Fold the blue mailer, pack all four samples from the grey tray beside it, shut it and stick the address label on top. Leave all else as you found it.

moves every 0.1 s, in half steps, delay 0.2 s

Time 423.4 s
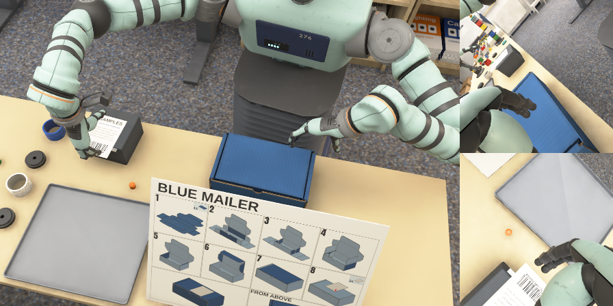C557 R432696386521571567478570432079t513494604i518585605m504585605e427666446 L552703383499600501597501477081t513510603i518411604m503410606e639697379

B515493500
hold
hold
hold
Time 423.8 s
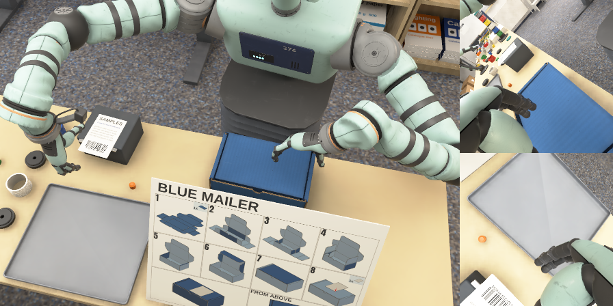C557 R424696379521571567479570432079t513494604i518585605m504585605e417665437 L544703376500600501597501477081t513510603i518411604m503410606e630697369

hold
hold
hold
hold
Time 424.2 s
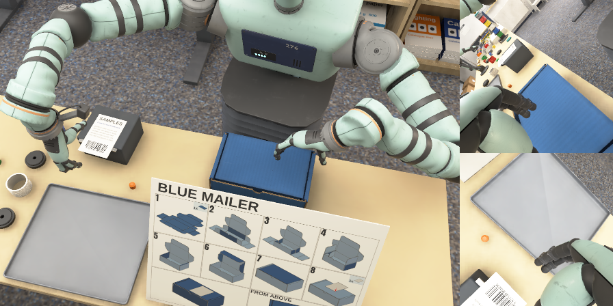C557 R425696379521571567478570432079t513494604i518585605m504585605e417665436 L545703376499600500597501478081t513510603i518411604m503410606e630697369

R502498506500500500500i500499500
R498518505506500498500t500506500i500493500m500494500
R496536506514500496500t500512500i500488500m500489500
R498542505516500496500t500511500i500488500m500489500
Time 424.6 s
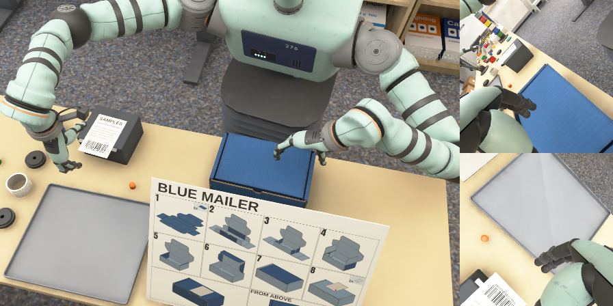C557 R425696380521571567479570432078t513494605i518584605m504585605e417665437 L545703376499600500597501478081t513510603i518411604m503410606e630697369

R502538506514502496500t500510500i500488500m500488500
R503536507514502496500t500511500i500488500m500488500
R501534508511500495500t500511500i500489500m500488500
R499534509509500496500t500510500i500495500m500495500e507512486
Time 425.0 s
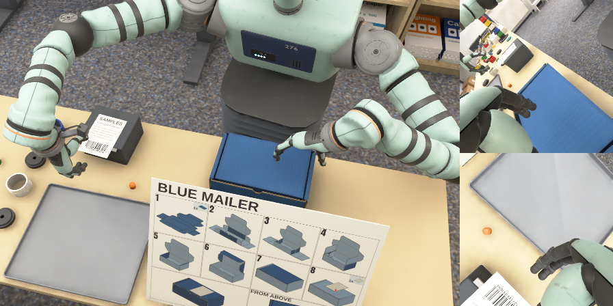C557 R424705380524562575480578441049t513508605i518568605m504570606e418669434 L545703376499600500597501478081t513510603i518411604m503410606e630697369

R501532508508500499500t500503500i500497500m500495500
R504522509506500500500t500503500
R505514511504500498500t500503499i500496499m500497499
R504508514502500499500t500502500i500499500m500499500
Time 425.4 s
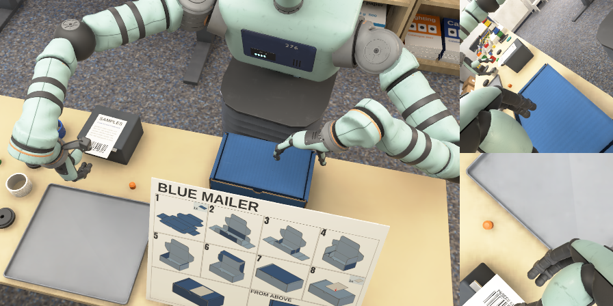C557 R424713382525556579482583447031t513517605i518560605m504561606e419671432 L545703376499600500597501478081t513510603i518411604m503410606e630697370

R507504517t500501500
R506500519
R506498524
R508496525
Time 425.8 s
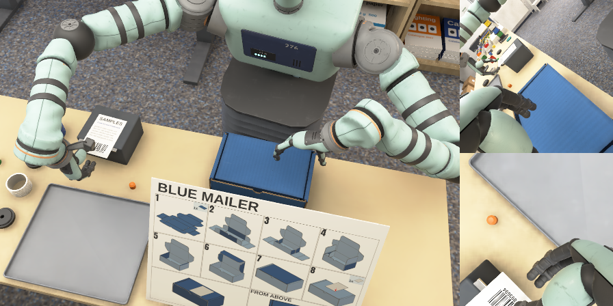C557 R425715385525554580483584448027t513519605i518559605m504559606e417672434 L545703376499600500597501478081t513510603i518411604m503410606e630697370

R510496524
R507496517
hold
hold
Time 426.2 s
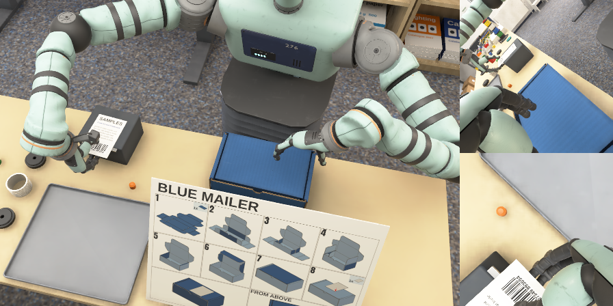C557 R427715390525555580483584448027t513519605i518559605m504559606e415672439 L545703376499600500597501478081t513510603i518411604m503410606e630697370

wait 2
R503496501
R502496499
hold
R501496502
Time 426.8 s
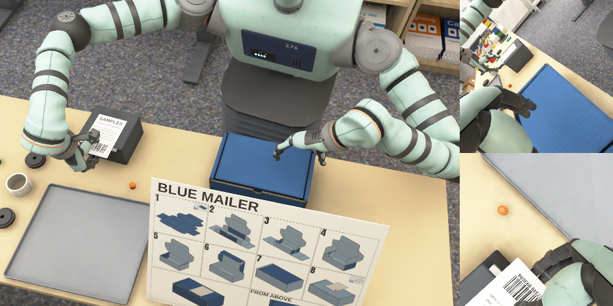C557 R427715390525554580483584448027t513519605i518559605m504559606e415672439 L545703376499600500597501478081t513510603i518411604m503410606e630697370

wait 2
R500498500t500504500i500497500m500497500
R499502498t500506500i500495500m500494500
R499502498t500506500i500495500
Rt500505500i500495500m500494500
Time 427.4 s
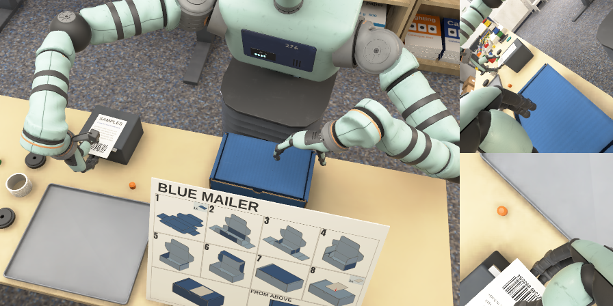C557 R427715389525554580483584448026t513520605i518558605m504559606e415672439 L545703376499600500597501478081t513510603i518411604m503410606e630697370

R501496502500500500500t500505500i500495500m500494500
Rt500505500i500495500m500494500
Rt500505500i500494500m500494500
Rt500506500i500494500m500494500
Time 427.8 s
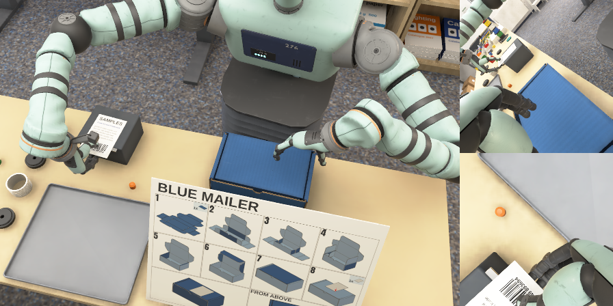C557 R426715389525554580483584448012t513527605i518552605m504551606e415672439 L545703376499600500597501478081t513510603i518411604m503410606e630697370

Rt500506500i500494500m500494500
Rm500498499
Rt500505497i499496498m500499498
R502494506t501510495i499493496m500499498
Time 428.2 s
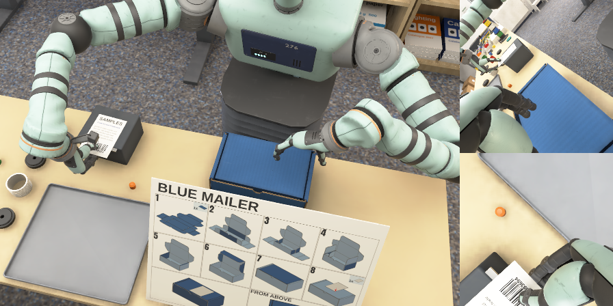C557 R426715389526554580483584449001t513532605i518546606m504544606e415672438 L545703376499600500597501478081t513510603i518411604m503410606e630697370

R502490506t501513495i499493497m500497499
R502486504i500495498m500497499
R502486504t501510496
R503486503m500496498
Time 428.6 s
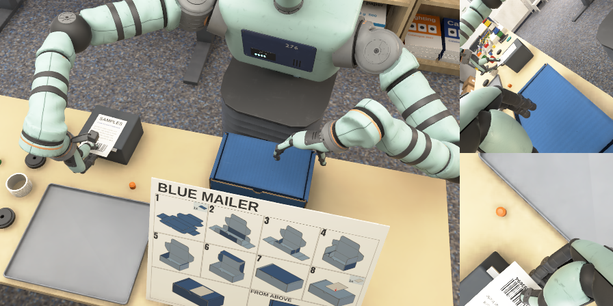C557 R426714389525554580483584449000t513534604i517543605m504544605e415671439 L545703376499600500597501478081t513510603i518411604m503410606e630697370

R503484501
R503482501
R503484503
R502484506
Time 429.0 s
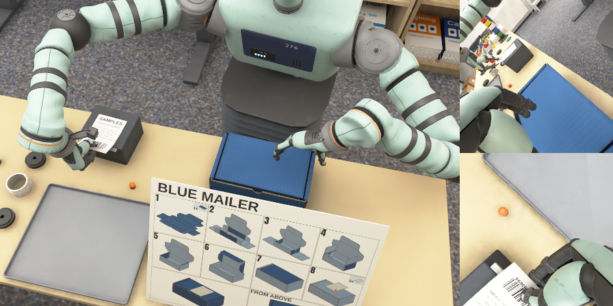C557 R427712389525554580483584448000t513534604i518543605m503543605e415670439 L545703376499600500597501478081t513510603i518411604m503410606e630697370

R502482506
R502486504
hold
hold
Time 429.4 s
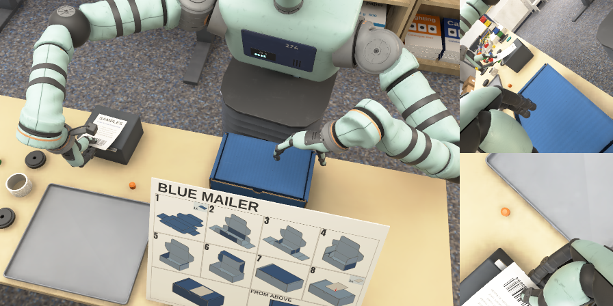C557 R427709390525554580483584448000t513534604i518543605m503543605e415668439 L545703376499600500597501478081t513510603i518411604m503410606e630697370

R502488506
R503480507
R504476509
R506476510
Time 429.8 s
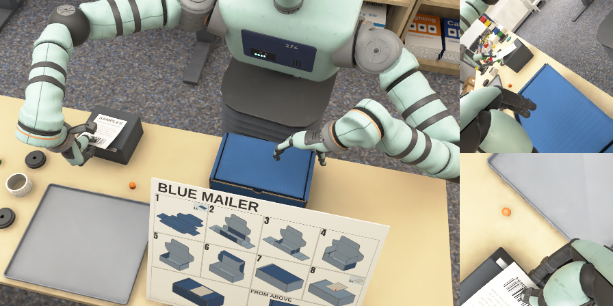C557 R427708390525554580483584449000t513534604i518543605m503543605e415667440 L545703376499600500597501478081t513510603i518411604m503410606e630697370

R506476510
R505474511498500501500e502480504
R505474511e503472507
R505474511497500499500e505466507
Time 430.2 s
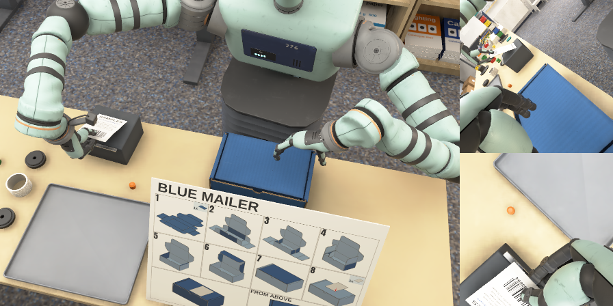C557 R428703392525554580483584448000t513534604i518543605m503543605e415664441 L545703376499600500597501478081t513510603i518411604m503410606e630697370

R504472514496500500500e506458510 Le496502502
R504474516496500502500e511452511
R502484510
R502492504
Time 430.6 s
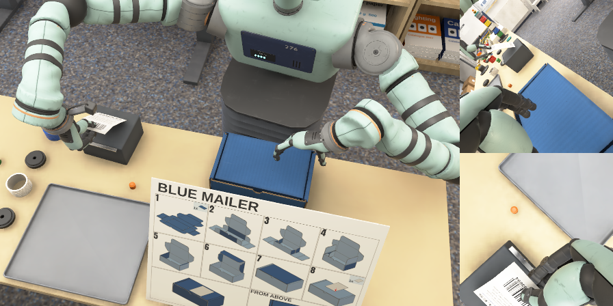C557 R429698394525556579483583446000t513534604i518543605m503543605e416656445 L545703376499600500597501478081t513510603i518411604m503410606e630697369

hold
hold
R508488508494510502500 Lt500498501i500506502m500503500
R514480514489520505500 L502498504501500502500t500492501i500512501m500508499
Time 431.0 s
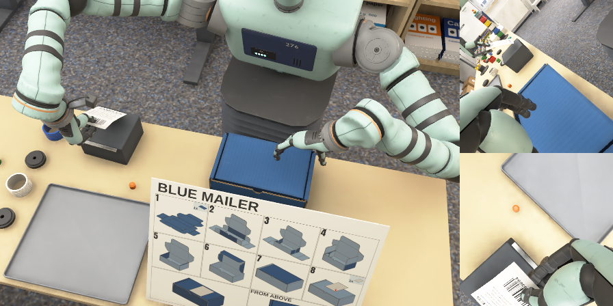C557 R429696395525557578482582446000t513534604i518543605m503543605e416652446 L545703376499600500597501478081t513510603i518411604m503410606e630697370

R518480512487522505500 L502498504500500504500t500488501i500514501m500511500
R522482510487522505500t501509497i499494497 L503498501500500504500t500489501i500510500m500512500
R525484507487524505500 L502500499502500504500t500491500i500510499m500512500
R528484506489524505500 L500498500502500504500t500495499i500510500m500512500
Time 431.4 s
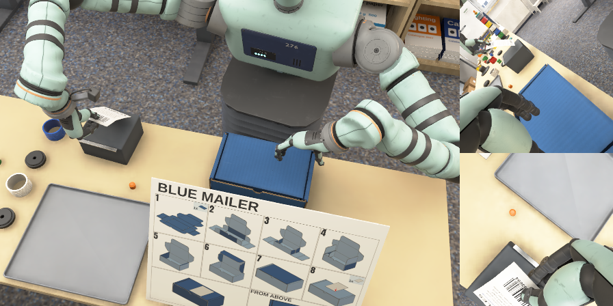C557 R432694396532563571474578443000t513534604i518543605m503543605e415650451 L545703376498600500597502477072t513505604i518423606m503418605e630698370

R531488507493524503500 L501498502502500504500t499497498i500511500m500512500
R533492506496526502500 L503498503500500504500t499492499i500512500m500512500
R537492506500526500500 L503498503500500504500t500489500i500513500m500512500
R541494505502526499500 L503498503502502504500t500488500i500512500m500512500
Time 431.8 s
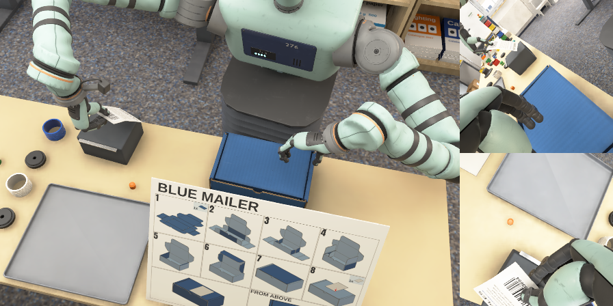C557 R438692397541569559461572443000t513534604i518543604m503543605e414649457 L545703376495600502597505478048t513495605i518435606m503433605e631700371

R545494503500528500500 L503498503502502504500t500489500i500506500
R545496503500526500500 L503498501500500504500t500489500i500504500m500506500
R548496502499526498500 L501498502500500504500t500489500
R552498500499526498500 L502498504502500504500t500498499i500504499m500503499
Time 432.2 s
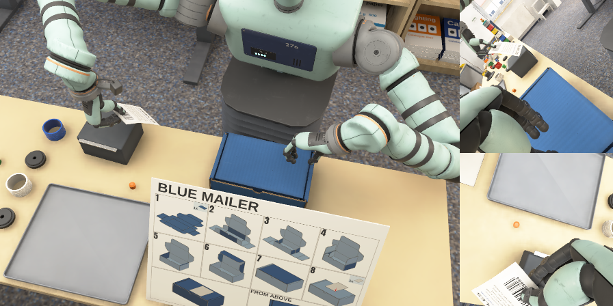C557 R448691397552569550449572453000t513534604i518543604m503543605e415647458 L545703376492600502597509477021t513482605i518449606m503447606e632702372

R554498499500526500500 L502500504502500504500t500499500i500501500m500501500
R554498499500528500500e511484485 L503500503500500504500t500499500
R555496497500528500500 L503498501500500506500t501494499i500502499m500501500
R554494495499526498500 L503498501t500498500i500500499m501500500
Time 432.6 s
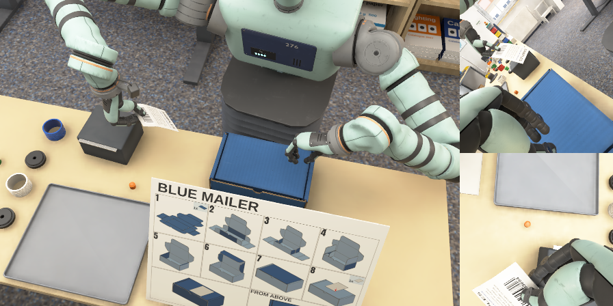C557 R459692396561569538441572463000t513534604i518543604m503543605e416645457 L545704377489599503597512477011t513475604i518452605m503451605e632704373

R554496495500526496500 L503498501502500504500t500499500i500500499m500501500
R557496496501524493500 L503498501502500504500t500496499i500502499m500502499
R559498495501524491500 L501498502500500504500t501491497i500505498m500503498
R560500494501526491500 L501498502500502504500t500500501i500498501m500499500
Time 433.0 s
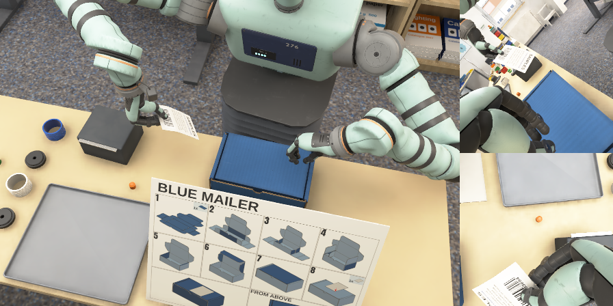C557 R472691394568569525435573476000t513534604i518543604m503543605e418642453 L546704376485599504596515477007t513472604i518452605m504451605e633706375

R562502494501526491500 L502498504502502506500t500501500i500497501m500499500
R562504492501524491500 L502498504502500506500t500498499i499500500m500501500
R561506490501524491500 L501498502500500504500t500502501i500499501m500499501
R559506491501526491500 L501498502500500504500
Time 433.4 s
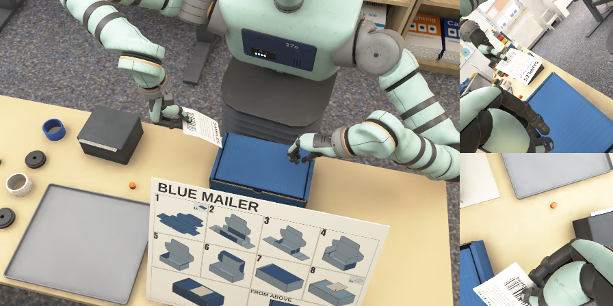C557 R486692391576564512437577489000t513534604i518543604m503543605e421640448 L546704377482598505595519476004t513469604i518452605m504452605e634708376

R556506490500526489500 L501500502502500504500
R554506490500524489500e523490471 L501500502502500504500m500499500
R551504492501520491500 L501498502500500504500
R544504492499516492500 L502498504
